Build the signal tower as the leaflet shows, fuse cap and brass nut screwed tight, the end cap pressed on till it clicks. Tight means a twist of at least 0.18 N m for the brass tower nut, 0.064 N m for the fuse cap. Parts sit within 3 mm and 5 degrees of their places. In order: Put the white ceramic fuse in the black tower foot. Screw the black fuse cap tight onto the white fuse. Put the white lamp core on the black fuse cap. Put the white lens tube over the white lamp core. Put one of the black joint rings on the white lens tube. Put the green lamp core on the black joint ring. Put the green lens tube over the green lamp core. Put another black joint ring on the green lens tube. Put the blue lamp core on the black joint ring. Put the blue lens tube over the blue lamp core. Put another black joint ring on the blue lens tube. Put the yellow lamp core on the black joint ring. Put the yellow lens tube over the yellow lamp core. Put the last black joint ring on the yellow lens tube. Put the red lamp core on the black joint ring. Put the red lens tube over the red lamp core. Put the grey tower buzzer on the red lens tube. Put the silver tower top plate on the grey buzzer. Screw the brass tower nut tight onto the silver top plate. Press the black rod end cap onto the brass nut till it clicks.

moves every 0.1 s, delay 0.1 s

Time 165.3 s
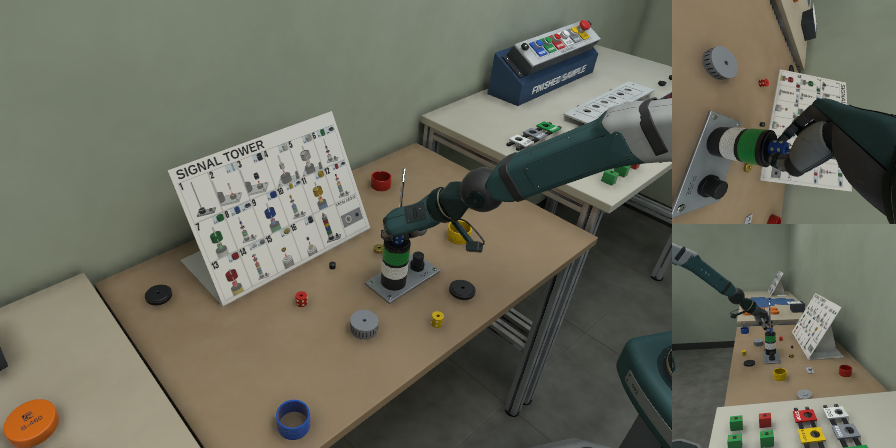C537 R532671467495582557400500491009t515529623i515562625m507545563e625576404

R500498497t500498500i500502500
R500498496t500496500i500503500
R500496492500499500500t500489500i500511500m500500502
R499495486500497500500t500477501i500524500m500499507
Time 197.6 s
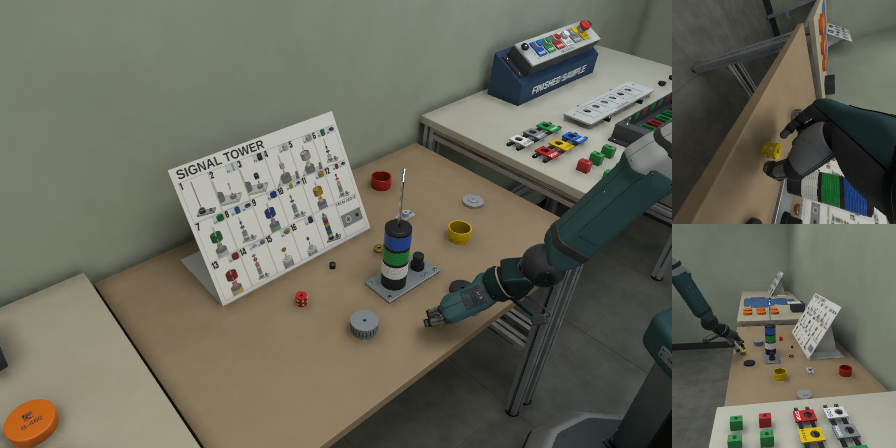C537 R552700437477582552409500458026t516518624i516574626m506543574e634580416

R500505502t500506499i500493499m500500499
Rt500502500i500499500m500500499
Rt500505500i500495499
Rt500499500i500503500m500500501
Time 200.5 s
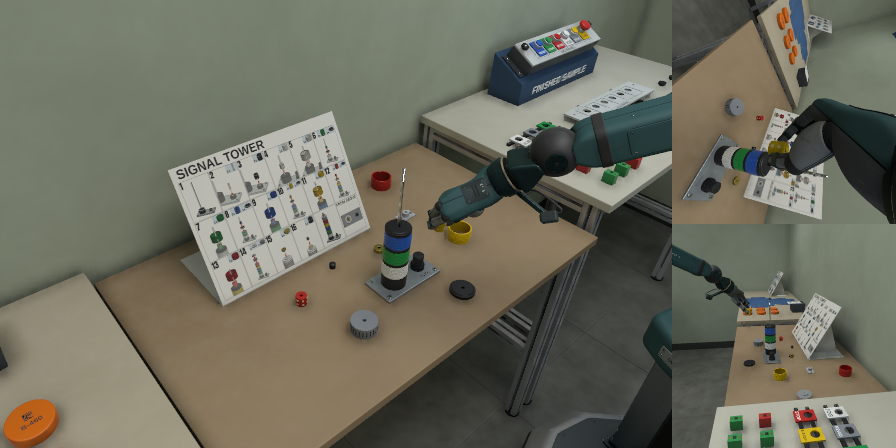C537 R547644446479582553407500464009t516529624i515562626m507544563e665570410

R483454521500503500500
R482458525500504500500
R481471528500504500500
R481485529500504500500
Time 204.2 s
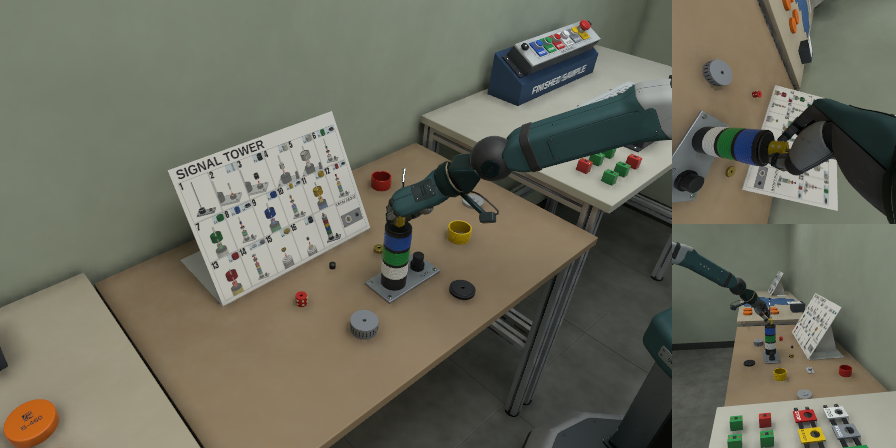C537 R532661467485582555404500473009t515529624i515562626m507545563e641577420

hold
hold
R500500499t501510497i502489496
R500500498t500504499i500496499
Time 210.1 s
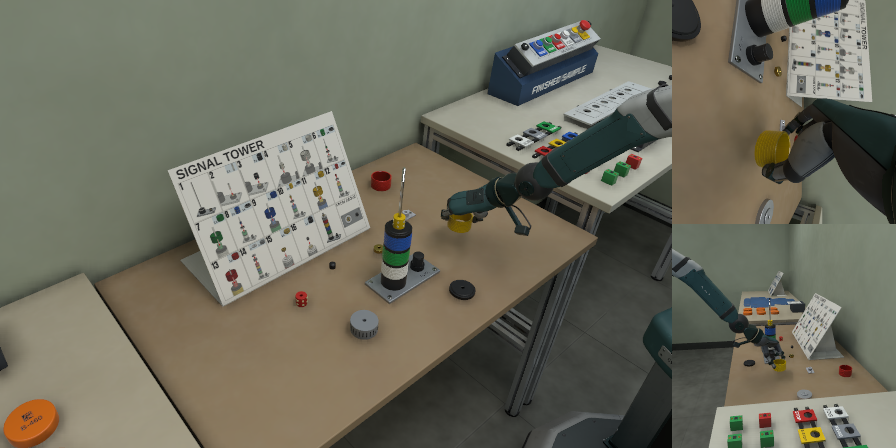C537 R573687507506582556401500511033t515513624i515578625m507543567e645579434

R486452485500496500500
R485453483500495500500m500501498
R484453483500495500500
R483452483500495500500
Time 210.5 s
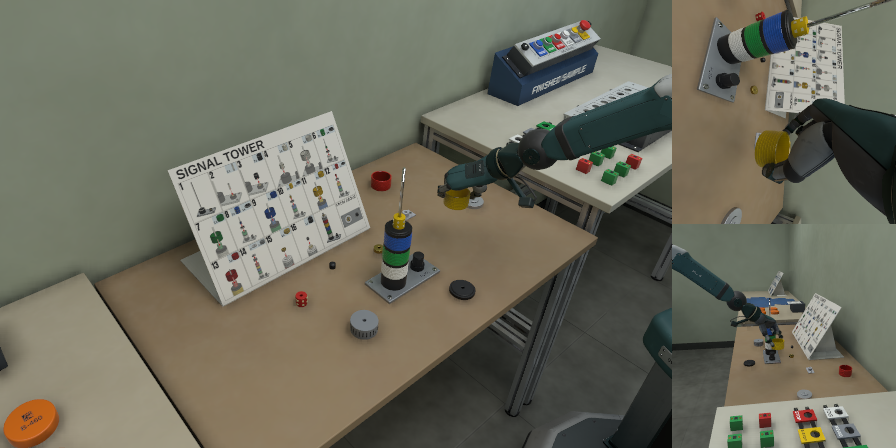C537 R567666500503582557400500505033t515513624i515578625m507544565e653574424

R483453482499495500500
R482454481499495500500
R480455481500495500500
R478456481500494500500
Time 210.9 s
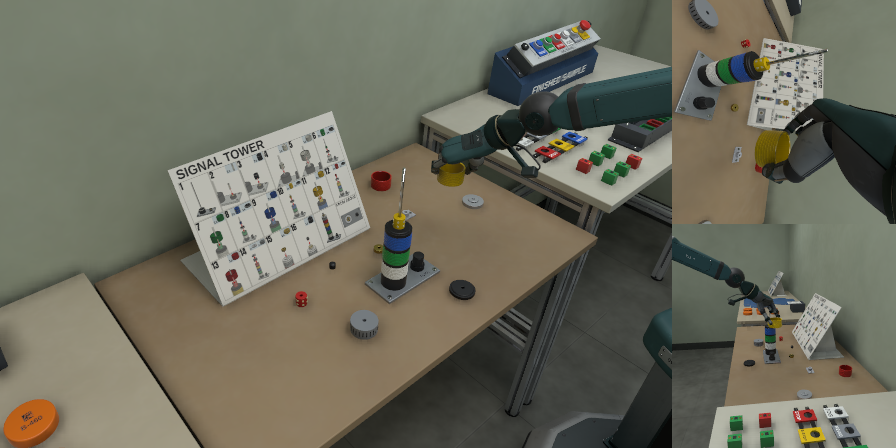C537 R560645492499582557400500497034t515513624i515578625m507544563e658572418

R477457479500494500500
R476457477500494500500
R474461474500493500500
R471466473500493500500
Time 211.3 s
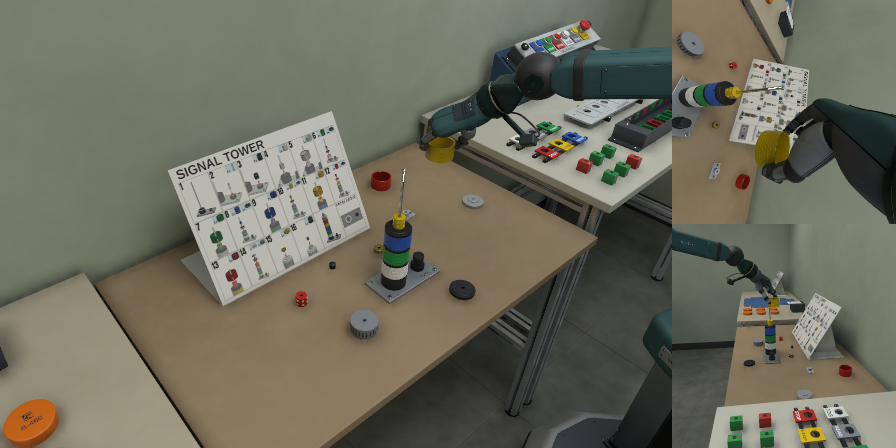C537 R548624482493582557401500487034t515513624i515578625m507544563e657572416

R471477472500493500500
R473488472500493500500
R476500475500494501500
R479510480500495501500
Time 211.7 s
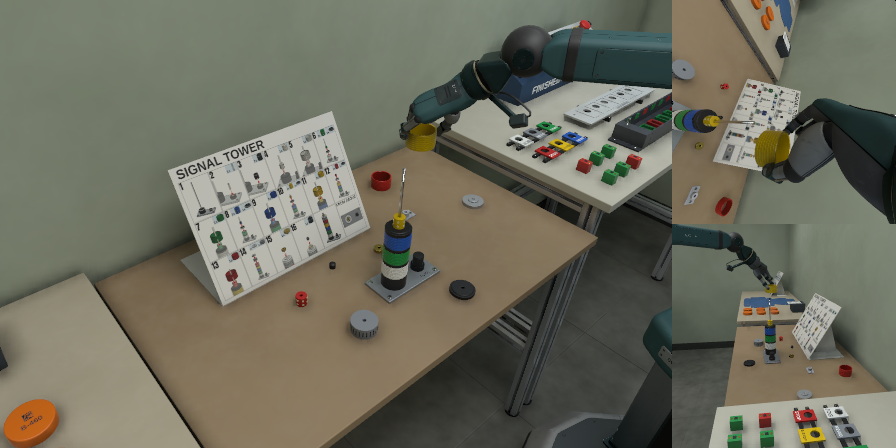C537 R538616472488582556403501478034t515513624i515578625m507544563e652573417

R487515488
R495515494
R499508497
hold
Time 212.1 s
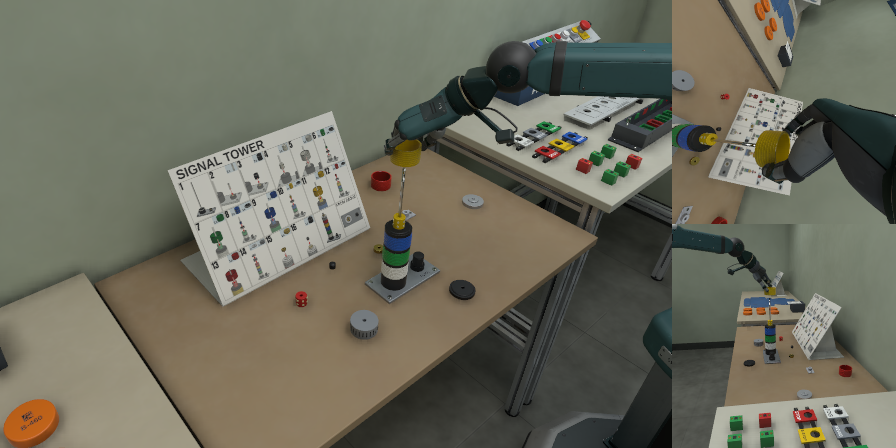C537 R532621467485582555404500473034t515513624i515578625m507544563e649574417

hold
R500500500500500500500
R500501500
R500509500
R501519500
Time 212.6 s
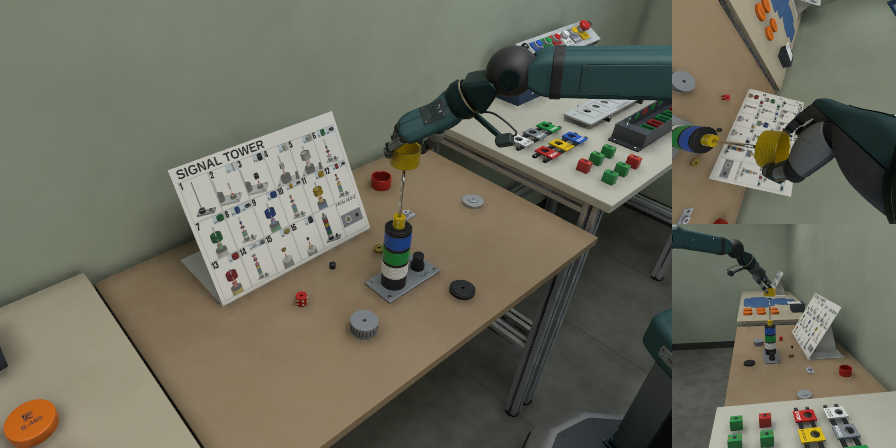C537 R532622467485582555404500473034t515513624i515578625m507544563e649574417

R500531499
R499541499
R499547499
R499547500
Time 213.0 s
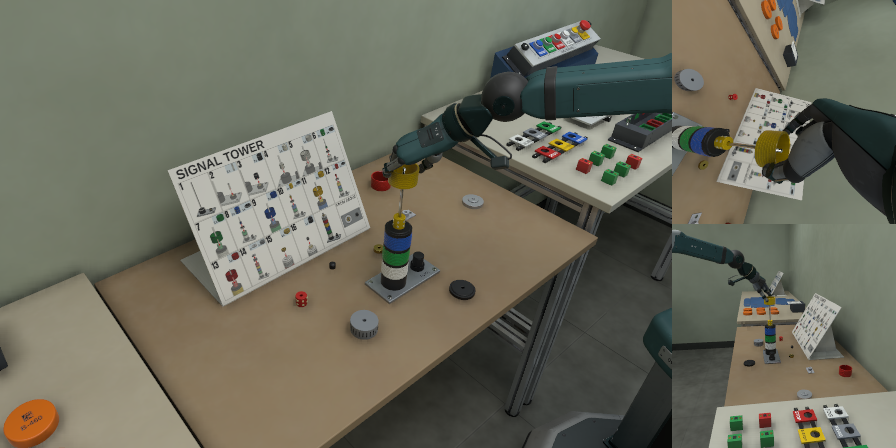C537 R531637467485582555404500473034t515513624i515578625m507544563e647575417

R499541500
R500535500
R500526499
R501518499
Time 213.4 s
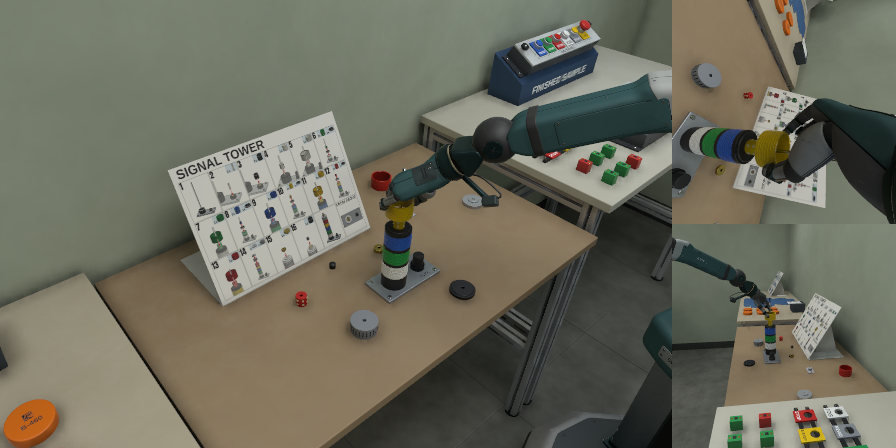C537 R531654467485582555404500473034t515513624i515578625m507544563e643576419

R501508499
hold
hold
R499500500
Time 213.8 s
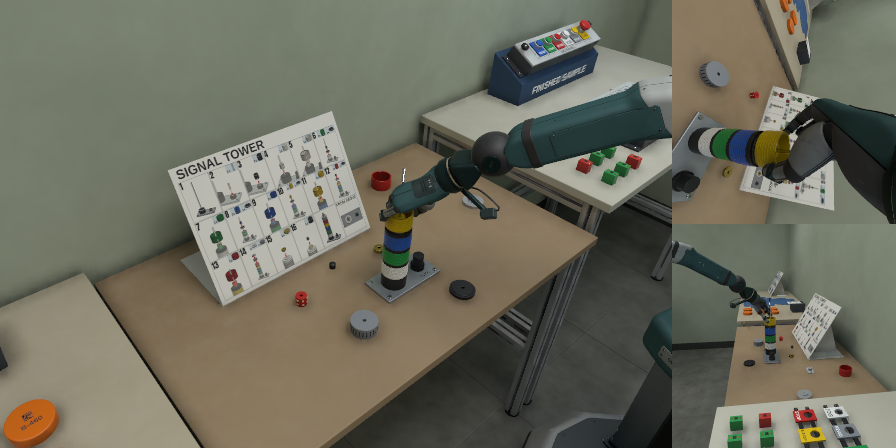C537 R532657466485582555404500473034t515513624i515578625m507544563e642577419

hold
R500501500
R501501500
R501502500
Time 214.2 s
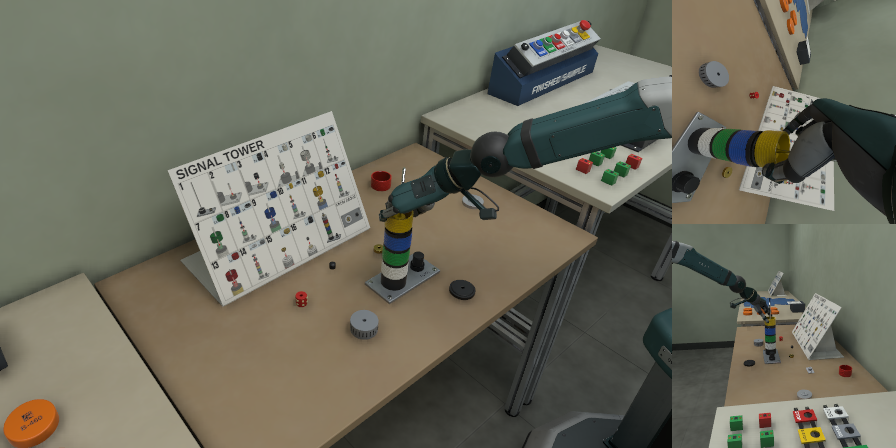C537 R531658466485582555404500473034t515513624i515578625m507544563e642577419

R501504500
R500505500t500515498i502484497m500501499
R500504501
hold
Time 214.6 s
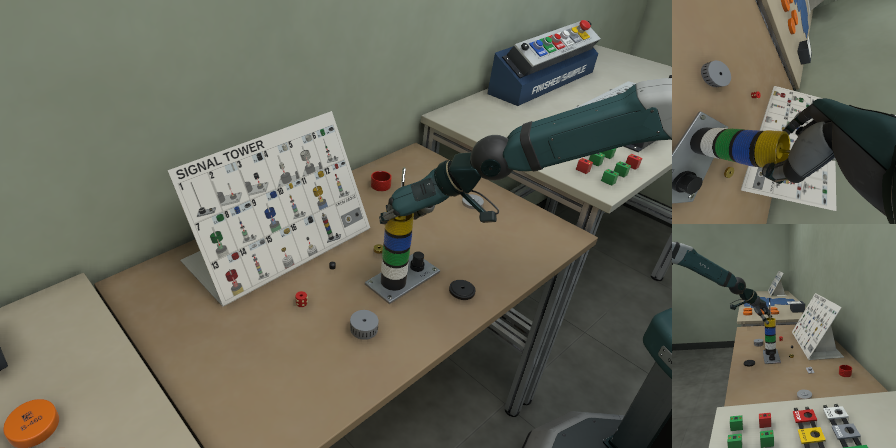C537 R532659467485582555404500473034t515513624i515577625m507545563e642577419

R500501500
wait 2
Rt500512499i501489498
Rt500504500i500496500
Rt500499500i500501500
Rt500497500i500503500
Rt500495500i500505500
Rt500491500i500511500m500499505
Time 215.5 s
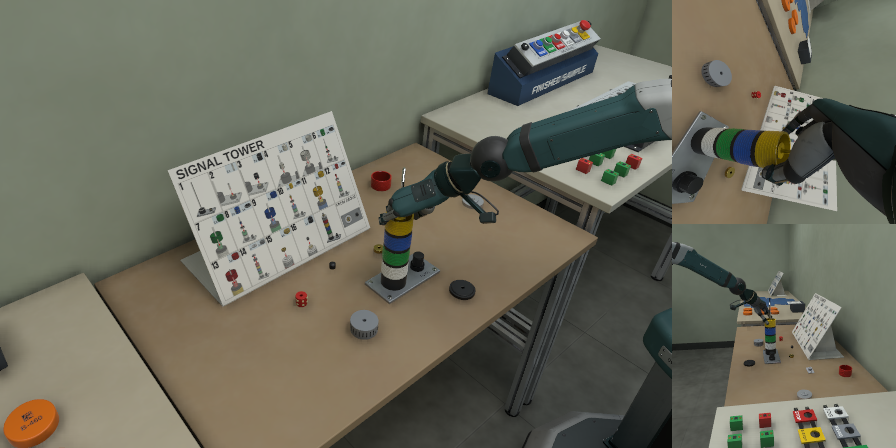C537 R532660467485582555404500473038t514510624i515580625m507545563e642577420

Rt501494500i500509500m500498507
Rt501498500i500505500m500499508
R500499499m500500506
R503496492500499500500m500500505
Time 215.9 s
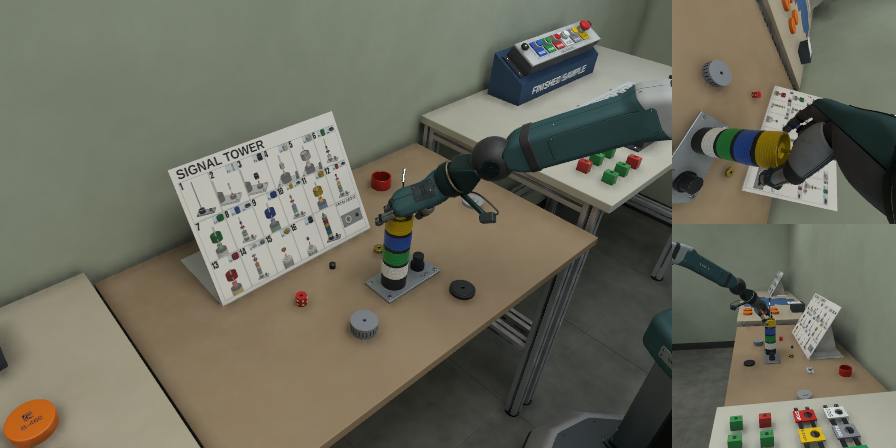C537 R532660467485582555404500473048t515504624i515589625m507544570e641577420

R506494485500497500500
R512495478500497500500
R519500474500497500500
R529510476500497499500
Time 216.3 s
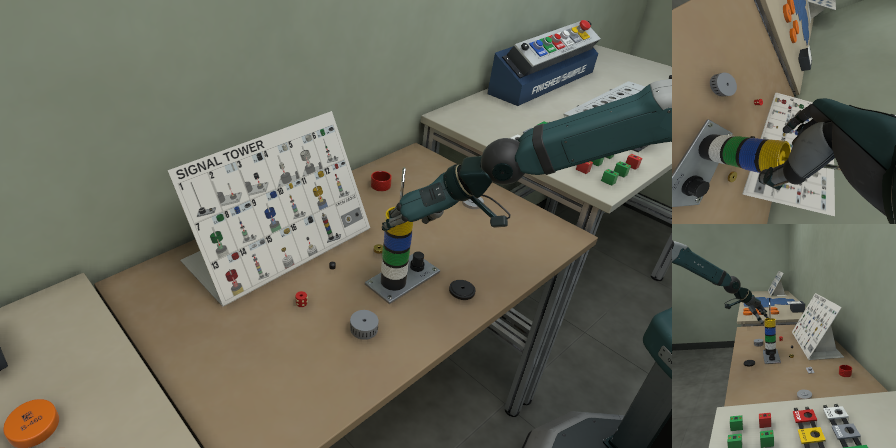C537 R535658459483582554405500470047t515505624i515589625m507544574e645575417

R537521481
R539530487
R539535492499501500500
R538538498499503500500
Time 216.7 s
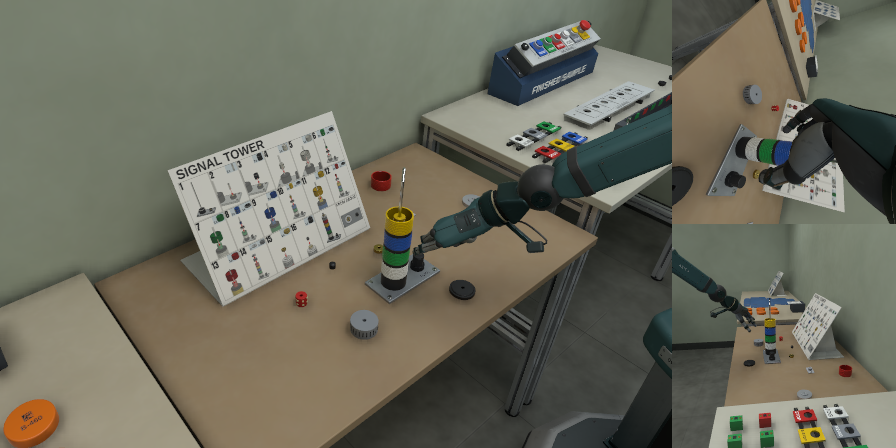C537 R551668452482582554405500468047t515505624i515589625m507544574e655572413

R536538503500504500500
R531534506500504500500
R526529507500504499500
R519523507500503499500
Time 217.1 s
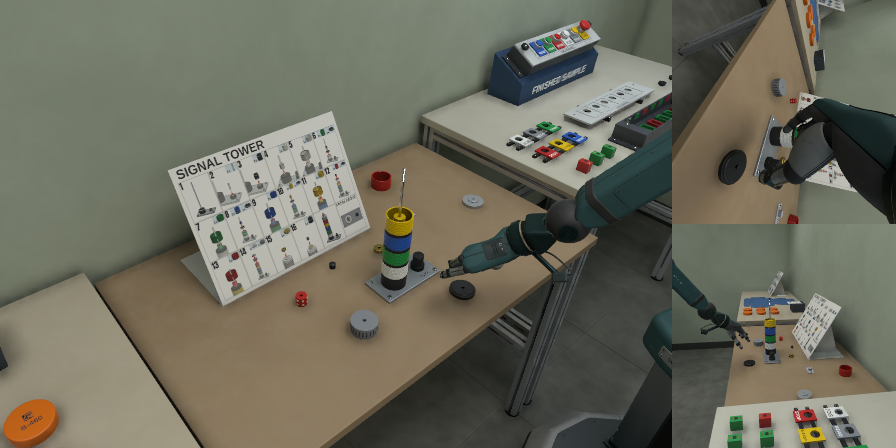C537 R566683453484582555404500473047t515505624i515589625m507544574e656572414

R513517506
R507508503500501500500
R503502501
R501500501
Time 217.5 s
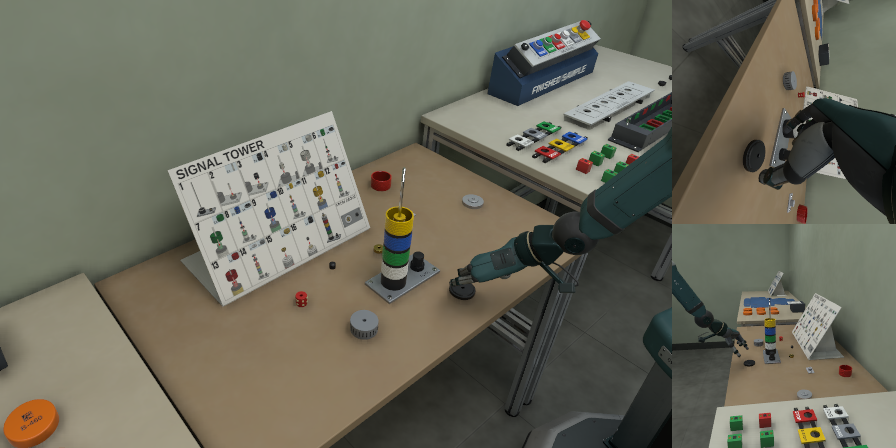C537 R571689454486582555403500476047t515505624i515589625m507544574e653573415

hold
R500501501
R499505503500501500500
R497511506
R496517509500502500500
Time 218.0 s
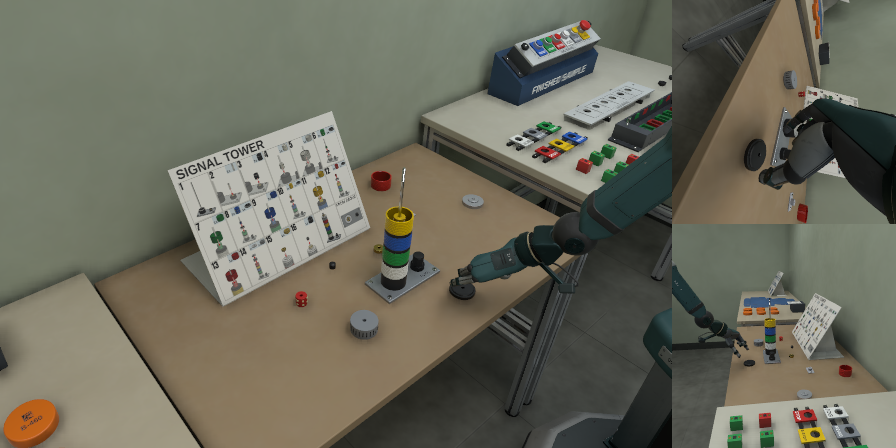C537 R571690455487582555403500476047t515505624i515589625m507544574e652573416

R497520510500502500500
R498520510500502500500
R499517508
R499513506500501500500
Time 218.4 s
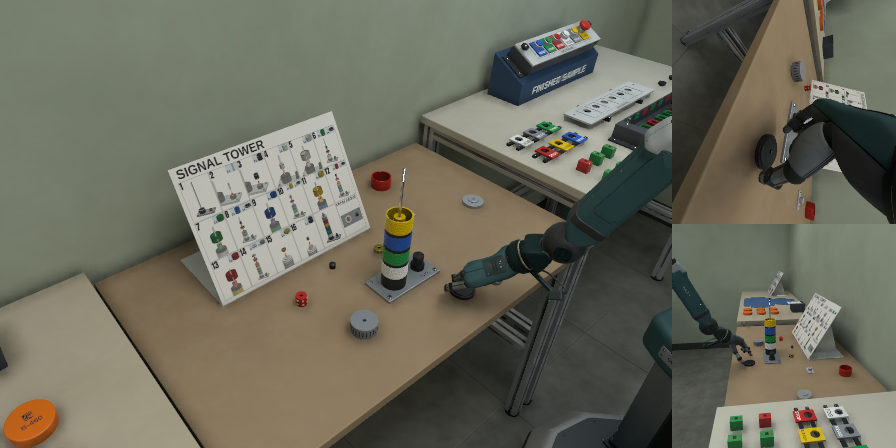C537 R569698459488582555402500479047t515505624i515589625m507544574e644576421

R499509505500501500500
hold
hold
R501500500
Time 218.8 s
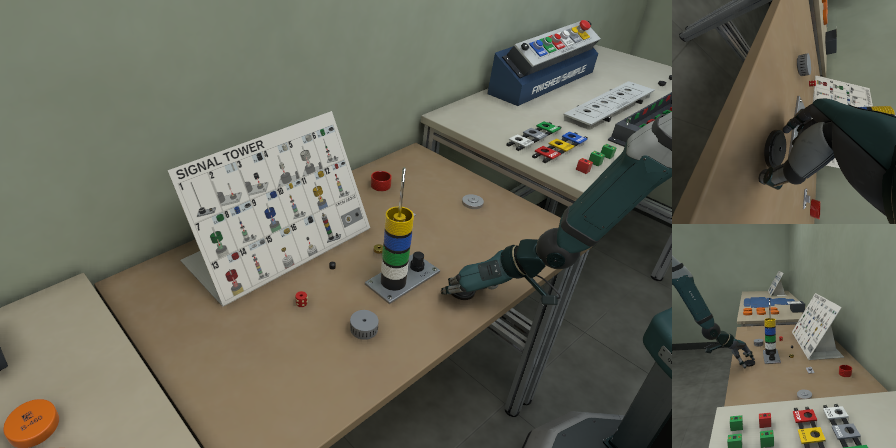C537 R569702461489582556402500480047t515505624i515589625m507544574e639579423

hold
Rt500505500i500495500
hold
R499500500t500505500i500495500
Rt500504500i500495500
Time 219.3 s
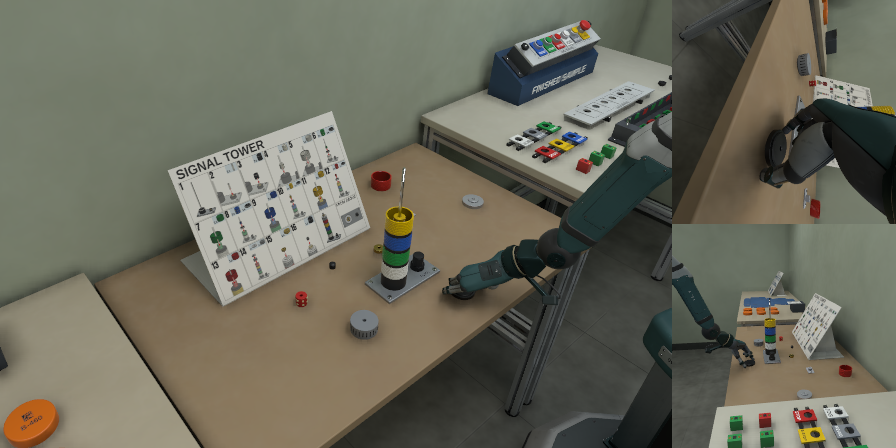C537 R569703461489582556402500480042t515508624i515585625m507544574e639579423

R500501500t500504500i500495500
Rt500504500i500495500
Rt500504500i500495500
Rt500501500i500497500
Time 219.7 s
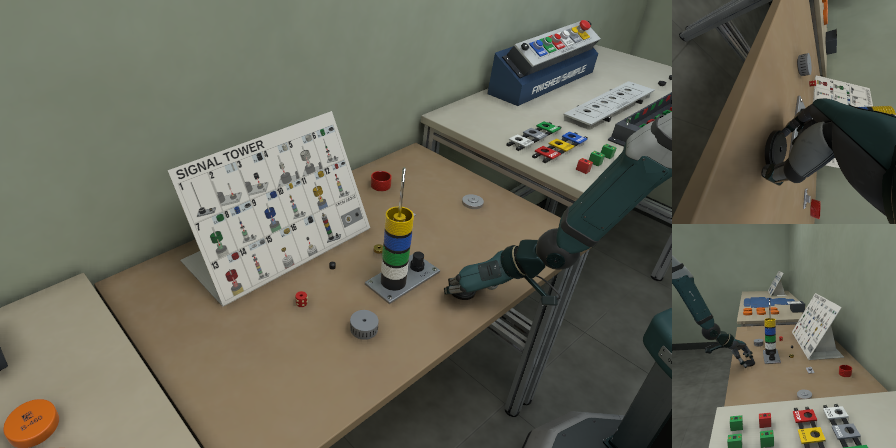C537 R569703461489582556402500480035t515512624i515580626m507544574e639579423

Rt501507499i501493499m500500498
Rt501513499i501487498m500500497
Rt501515499i501486498m500500497
Rt501516498i501485498m500500497
Rt501516498m500500497
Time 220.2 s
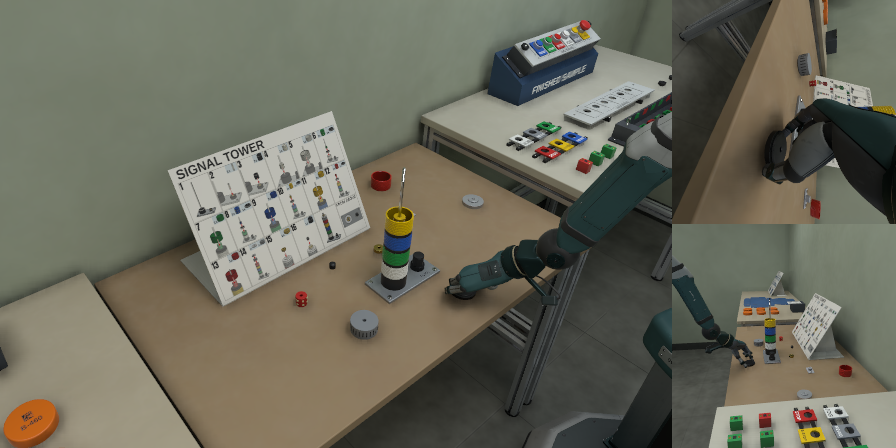C537 R569703461489582556402500480033t515513624i515578625m507544571e639579423

Rm500500497
Rm500500497
hold
Ri502484498m500500497
hold
R500498500m500500497
R500491500
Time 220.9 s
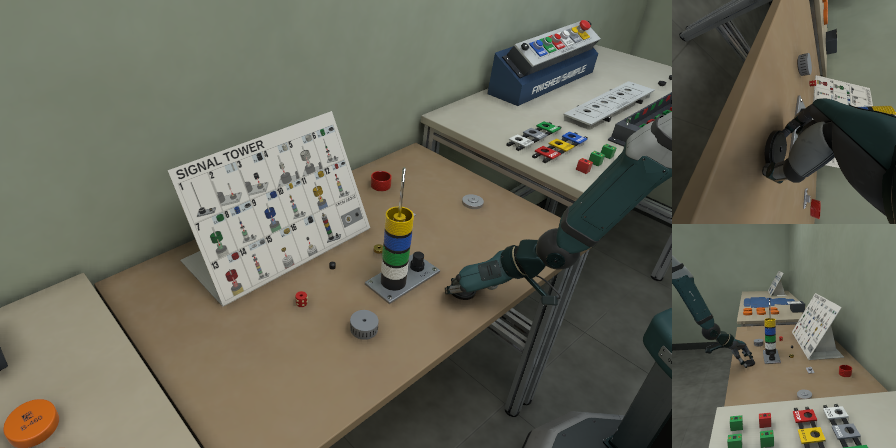C537 R569703461489582556402500480033t515513624i515578625m507544565e639579423

R499481501
R496468502m500501499
R494458502
R492453502
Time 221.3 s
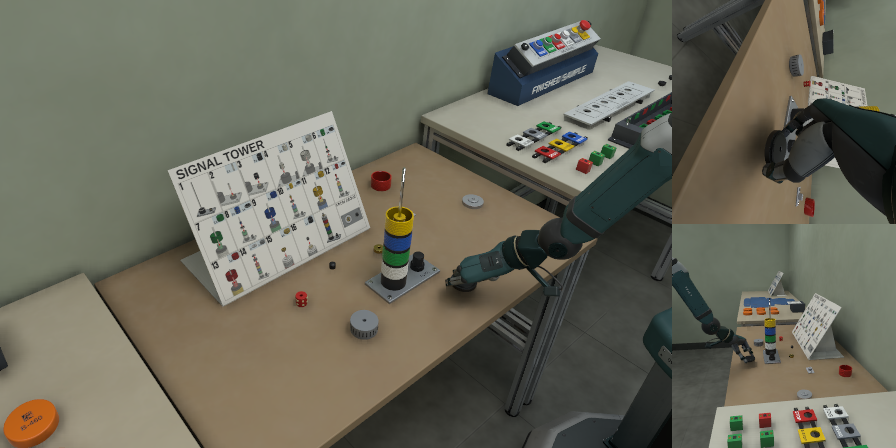C537 R568695462489582556402500480033t515513624i516578625m507544563e646575420

R490450502500499500500
R490448502
R490447501
R489447501500499500500
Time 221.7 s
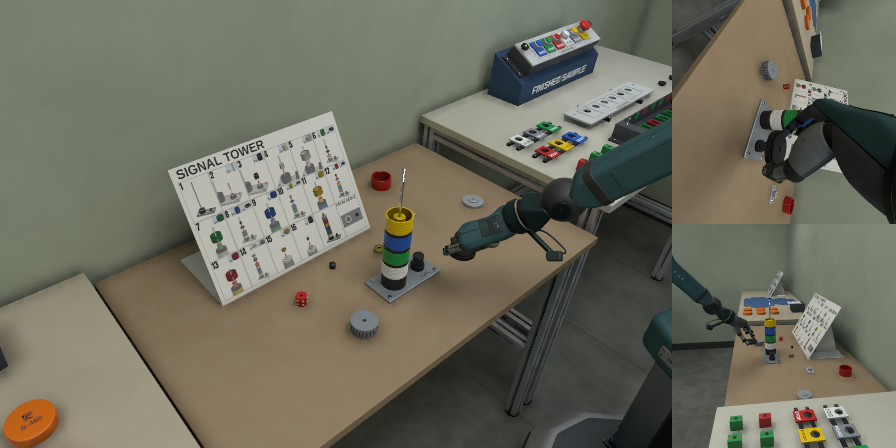C537 R564673462488582556402500479033t515513624i516578625m507545563e660571413

R488447502
R488447502
R486448502500499500500
R481448503
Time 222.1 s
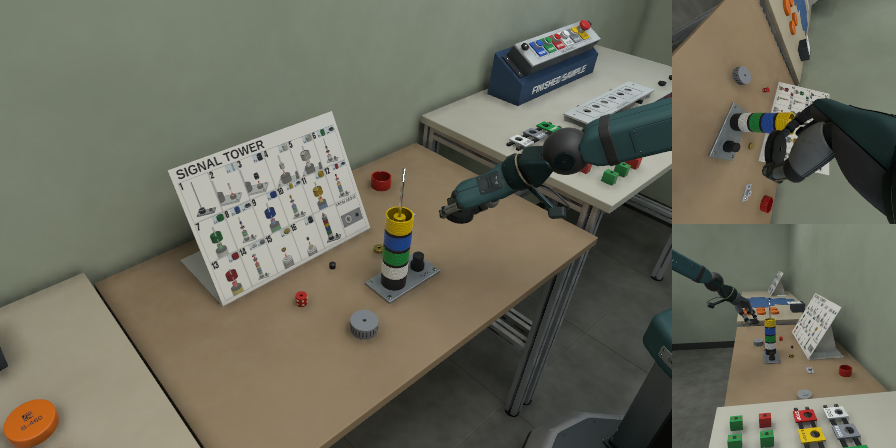C537 R559650463488582555402500478033t515513624i516578625m507545563e668570410

R476449503500499500500
R472453503500498500500
R469459504
R467472505500499500500
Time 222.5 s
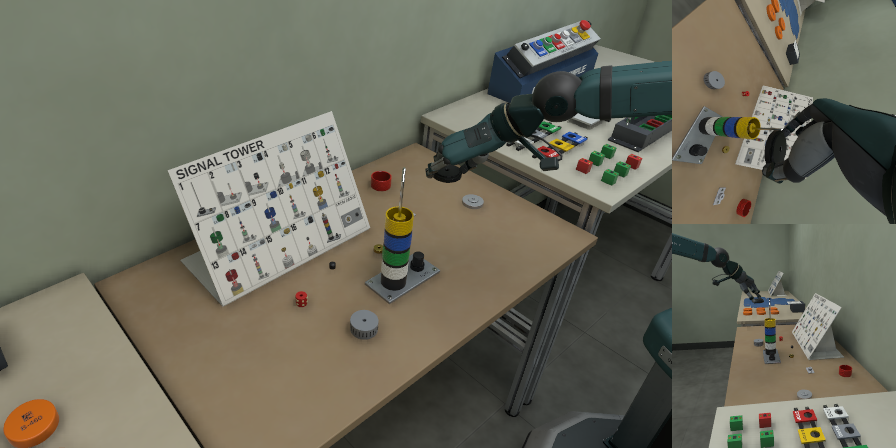C537 R550628464487582555403500476033t515513624i516578625m507545563e665571411

R467485505500498501500
R469500504
R475510503
R484515502
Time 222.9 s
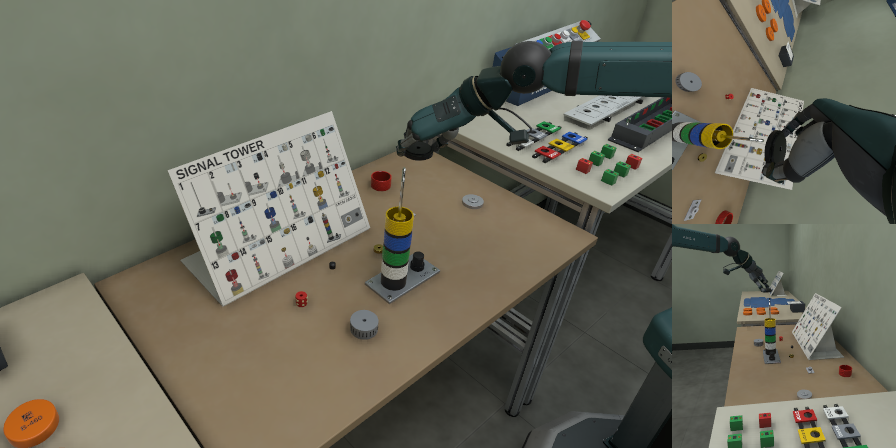C537 R534621467486583554403500474033t515513624i516578625m507545563e650574416

R494515501501499500500
R499509500
hold
hold
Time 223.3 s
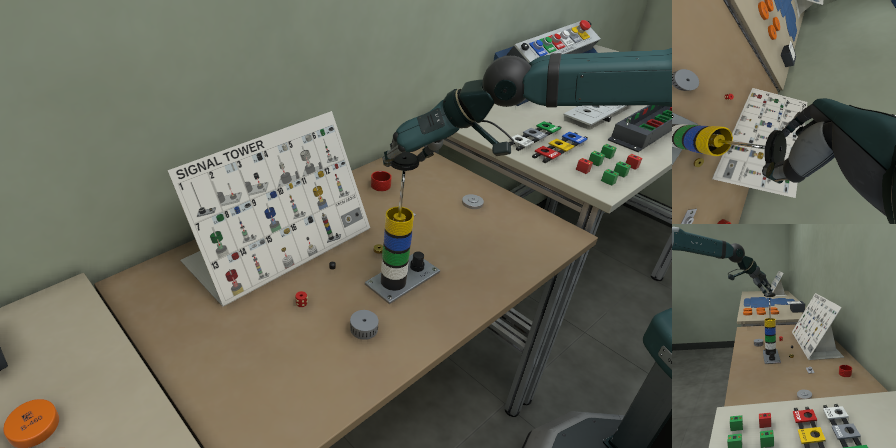C537 R531626467485582555404500473033t515513624i516578625m507545563e649574417

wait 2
R501500500
R501501500
R501503500
R501504500
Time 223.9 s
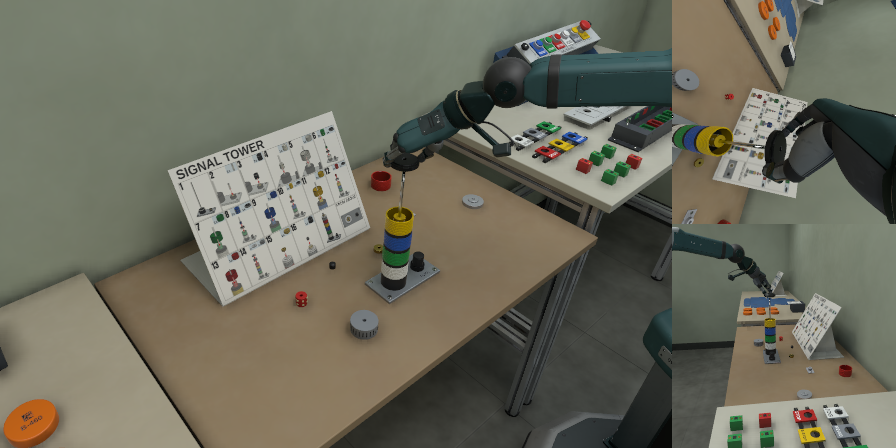C537 R532626467485582555404500473033t515513624i516578625m507545563e649574417

R501505500
R500505500
R500505500
R500506500
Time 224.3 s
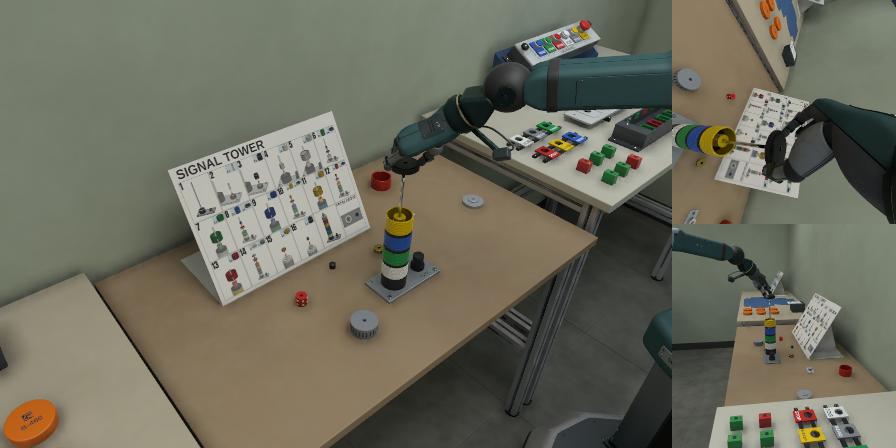C537 R532628467485582555404500473033t515513624i516578625m507545563e649574417

R501505500
R500504500
R500502500t502515498
hold
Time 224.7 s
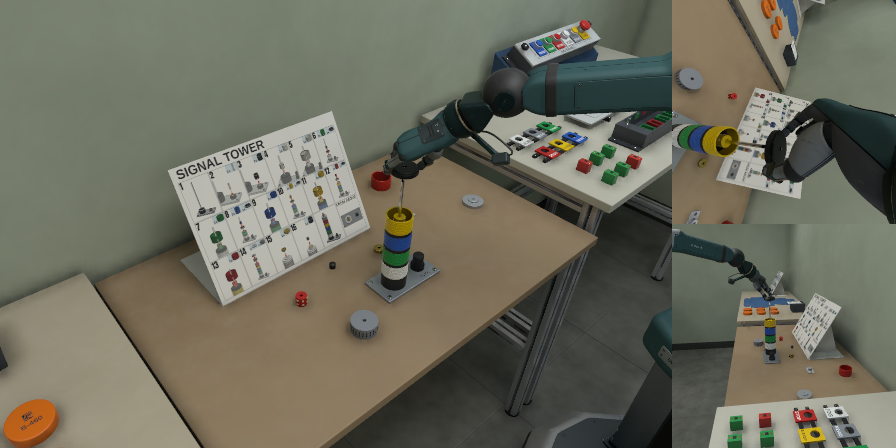C537 R532631467485582555404500473033t515513624i516578625m507545563e649574417

hold
R500507499
R501515499
R501524500
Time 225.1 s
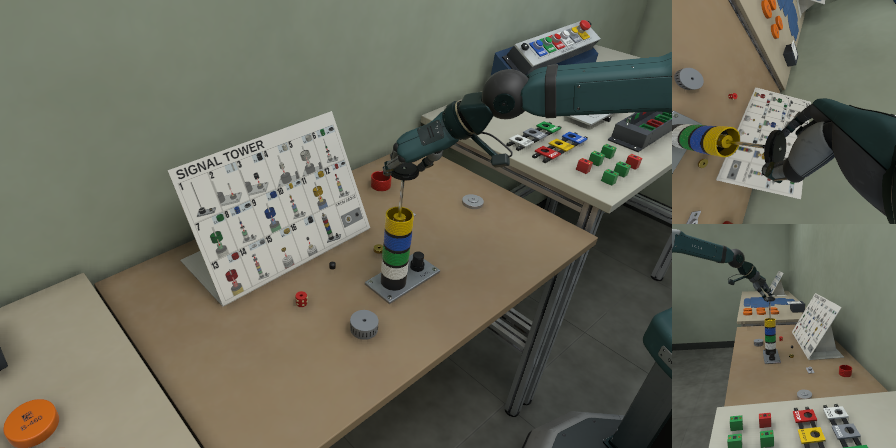C537 R532632467485582555404500473033t516513624i516578625m507545563e649574417

R501530500
R500533500
R500532500
R500527499
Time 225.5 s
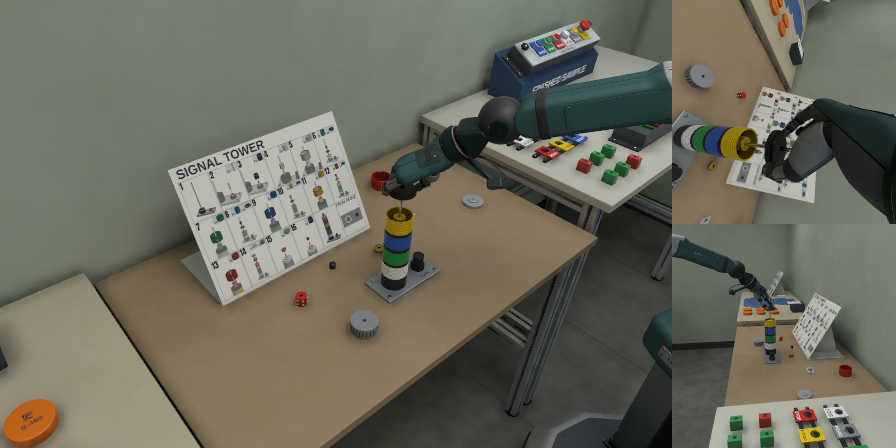C537 R532644467485582555404500473033t516514624i516579626m507545563e646575418

R501522499
R501516500
R501511500
R501506499
